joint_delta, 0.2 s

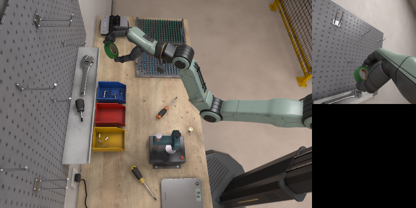R joints -23 48 103 1 -64 28, 785 341 600, 58 57 -58, 75 -9 66, 54, tips 20 22 149, 28 95 150, 4 94 150, -16 88 145. Torso joints 796. Camera 325 700 1293, 25 -39 -89, -73 -68 10

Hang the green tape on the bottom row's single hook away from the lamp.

R490525470476523530485t501518497i499487498m500494499r500500500
